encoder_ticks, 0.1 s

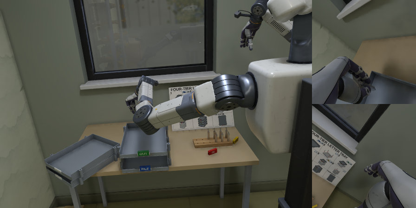R joints 95 12 -50 81 51 -112 50, 608 -47 553, 0 0 -100, 100 0 0, 96, tips 15 -12 123, 21 106 124, 4 106 125, -13 107 122, -28 104 102. L joints 41 54 -24 76 27 -78 50, 617 582 228, 2 6 -100, -66 -75 -6, 4, tips 15 -36 124, 23 -53 125, 6 -56 125, -10 -42 56, -22 -41 51. Torso joints 755. Base. Camera -668 455 761, 93 0 -36, -3 -100 -8
3130,2188,1476,2971,2632,777,2615,96,15,-12,123,21,106,124,4,106,125,-13,107,122,-28,104,102,2512,2667,1777,2915,2355,1164,2613,4,15,-36,124,23,-53,125,6,-56,125,-10,-42,56,-22,-41,51,755,0,0,2048

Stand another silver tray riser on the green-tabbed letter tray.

3133,2187,1476,2967,2633,776,2613,96,15,-12,123,21,106,124,4,106,125,-13,107,122,-28,104,102,2565,2669,1757,2778,2378,1249,2536,0,16,-47,120,23,-48,123,6,-50,122,-11,-43,56,-22,-41,51,754,0,0,2048
